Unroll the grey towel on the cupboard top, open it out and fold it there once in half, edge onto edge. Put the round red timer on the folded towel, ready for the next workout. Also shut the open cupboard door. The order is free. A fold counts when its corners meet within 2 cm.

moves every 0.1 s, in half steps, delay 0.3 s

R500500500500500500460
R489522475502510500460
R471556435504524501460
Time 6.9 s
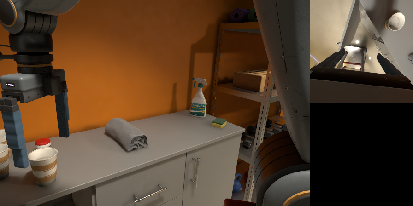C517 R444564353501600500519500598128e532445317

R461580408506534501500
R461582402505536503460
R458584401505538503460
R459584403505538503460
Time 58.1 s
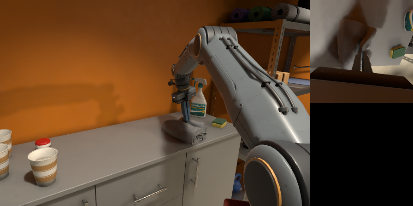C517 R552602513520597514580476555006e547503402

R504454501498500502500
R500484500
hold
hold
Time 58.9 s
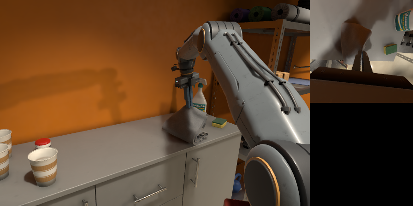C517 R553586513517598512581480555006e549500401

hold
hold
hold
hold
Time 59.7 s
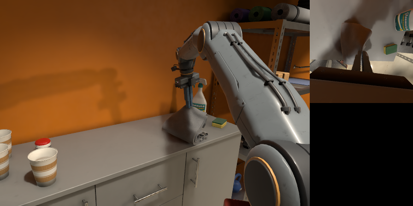C517 R553586514517598512581480555006e549500401

hold
hold
hold
hold
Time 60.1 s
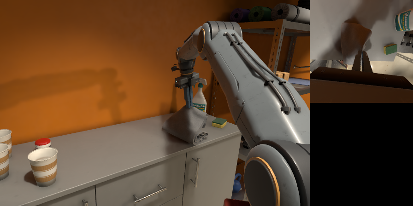C517 R553586514517598512581480555006e549500401

hold
hold
hold
hold
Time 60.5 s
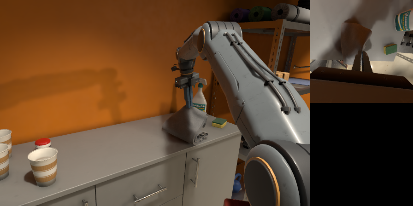C517 R553586514517598512581480555006e549500401

hold
hold
hold
hold
hold
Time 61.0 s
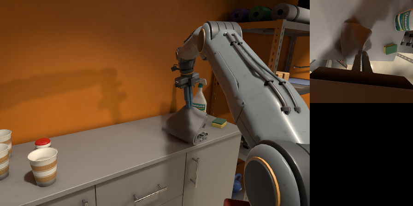C517 R553586514517598512581480555006e549500401

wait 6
R497462496503500495500
R493424495507500491500
R491402493509500489500
R491412493506500487500
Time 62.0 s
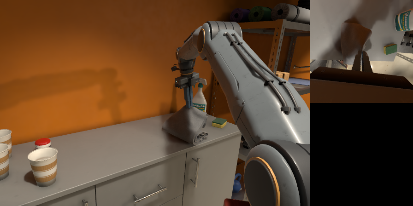C517 R553585513517598512581479555006e549500401

R491412491506500487500
R491410493507500489500
R493410493507500489500
R493410493507502489500
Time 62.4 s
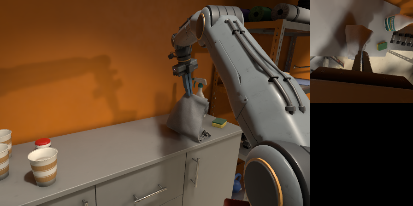C517 R552566512525595517579470554006e547491396

R491410493507502489500
R491416493507500489500
R495448495
R500482498
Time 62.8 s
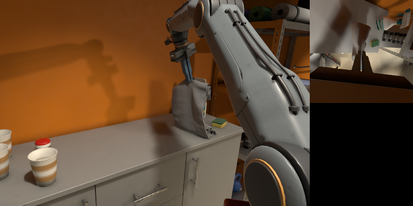C517 R550547511532592522576461552006e544485391

hold
R500498500502500498500
hold
hold
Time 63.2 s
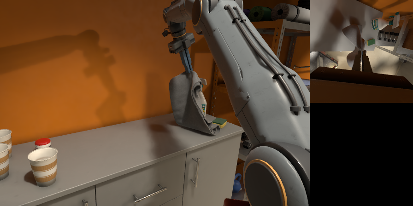C517 R549538510536590524575457551006e542483389

hold
hold
hold
hold
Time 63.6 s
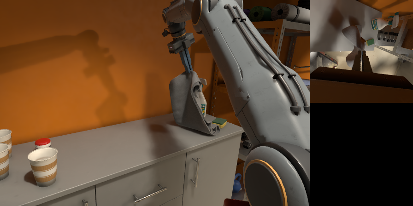C517 R549538510536590525574456551006e542482389

hold
hold
hold
hold
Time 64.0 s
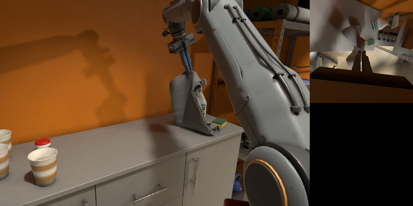C517 R549538510536590525574456551006e542482389

hold
hold
hold
hold
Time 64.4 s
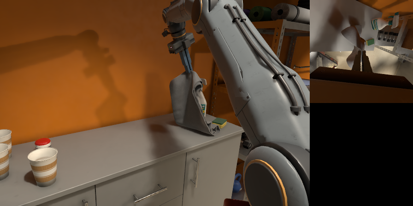C517 R549538510536590525574456551006e542482389

hold
hold
hold
hold
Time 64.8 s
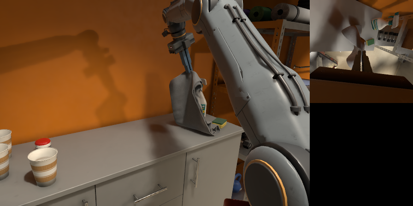C517 R549538510536590525574456551006e542482389

hold
hold
R497466496505500493500
R495432495512500484500
R493414493513500480500
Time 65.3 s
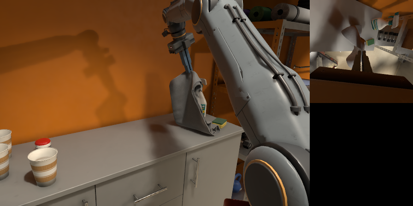C517 R549538510536590525574456551006e542482389

R495420497513502480500
R495420497513502480500
R493416495513500480500
R495418497513500480500
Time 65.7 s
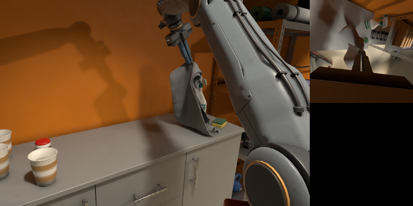C517 R548524509545583531569445547005e539479385

R495418495513500480500
R493418495513500478500
R493418495513500478500
R495418497513502480500
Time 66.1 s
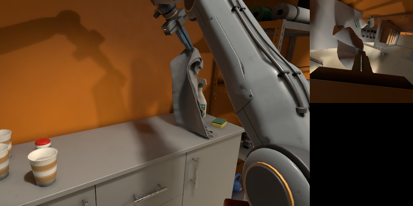C517 R547507509556573539560431541005e536476382

R495422495514502482500
R495452497508500487500
R498482498
hold
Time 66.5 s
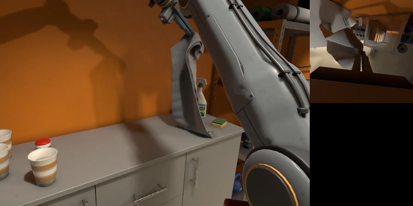C517 R546489508566560545550420534005e532474379

hold
hold
hold
hold
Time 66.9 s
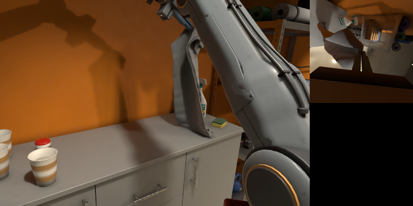C517 R545485508568556547546417532005e531474379

hold
hold
hold
hold
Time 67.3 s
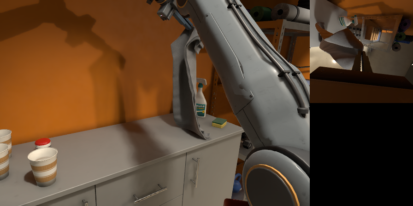C517 R545485508568556547546417532005e531474379

hold
hold
hold
hold
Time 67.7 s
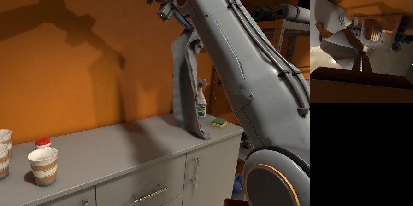C517 R545485508568556547546417532005e531474379

hold
hold
hold
hold
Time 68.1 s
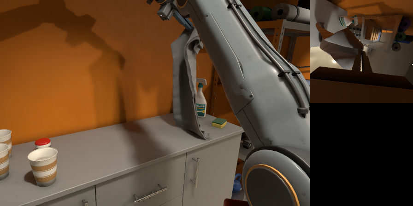C517 R545485508568556547546417532005e531474379

hold
hold
hold
hold
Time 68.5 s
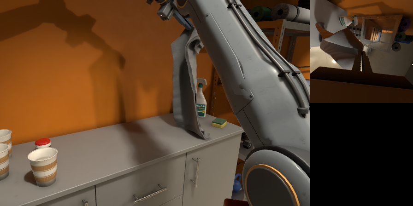C517 R545485508568556547546417532005e531474379

hold
hold
hold
R471534480495500509500
R442570459490500515500
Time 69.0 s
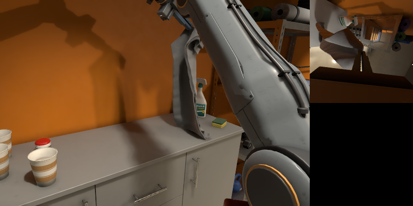C517 R545485508568556547546417532005e531474379

R429584449486500518500
R431584453485500522500
R431584453485500522500
R431584451485500522500
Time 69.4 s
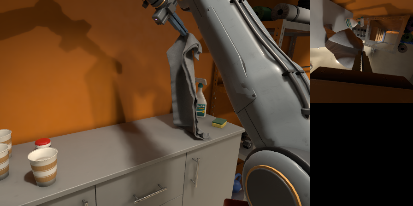C517 R537495502564562544552422535005e530471375

R431584451487500520500
R433582453489500520490
R431582453488500518500
R433580455488500516500
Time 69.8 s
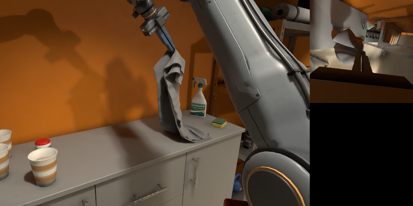C517 R523513492554576537563435542005e528467370

R433580455490500514500
R436578456492500513500
R438578458493500511500
R436580456493500511500
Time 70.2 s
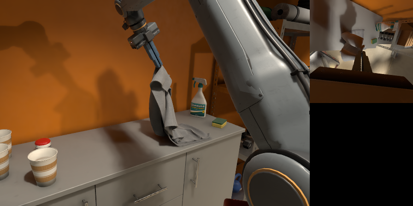C517 R508531482545584530569446547004e526466366

R436580456493500511500
R438578458493498511500
R438580458491498511500
R438580456493500511500
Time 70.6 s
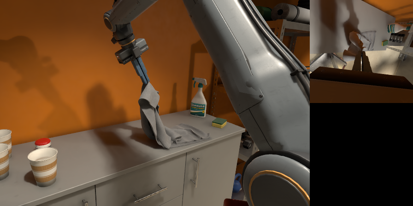C517 R495548472539588526573453549004e522466365

R436580456493500509500
R436578458493500509500
R440576462493500509500
R446570461495500509500
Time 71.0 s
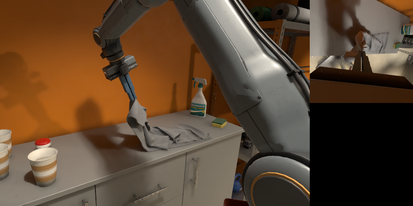C517 R481565463533592522576461551004e517468364

R447568463495498509500
R447568465495500509500
R447568465495500507500
R449568465497500506500
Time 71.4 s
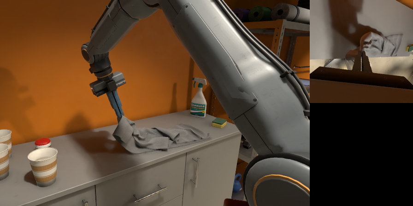C517 R469581454528594519578467553004e511472365

R449566467497500506500
R449568465495500507500
R447568465495498507500
R449568463497500506500
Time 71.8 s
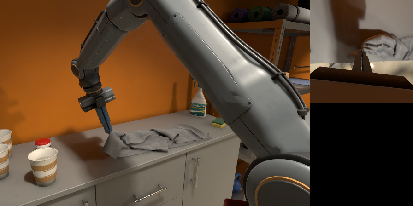C517 R458596447524596516579471554004e504477366

R447566465497500508500
R451562468
R471538480497500505500
R489514491
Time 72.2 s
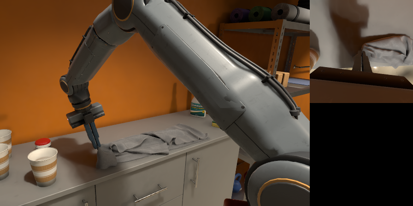C517 R447611439520597513580476554004e497484366

hold
hold
hold
hold
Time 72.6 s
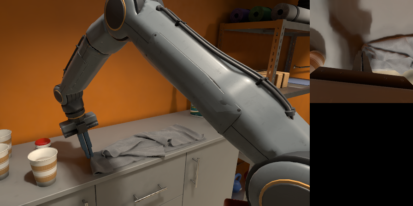C517 R442618435518598512581479555004e493489367

R500504500500500502526
R500510500
R500512500
R500504498
R502464498
R504424497500500500470
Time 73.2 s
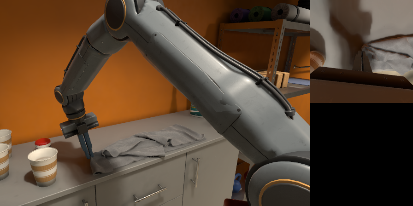C517 R442619435517598512581479555012e493489367

R511402505
R520406515498500502500
R533410536497500506500
R546414554497500508500
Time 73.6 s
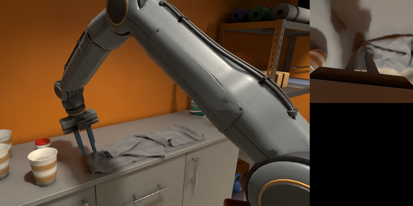C517 R442611435517598512581479555030e495485365

R553420563497500510500
R556424567497498510500
R558424569497498510500
R556426569497500510500
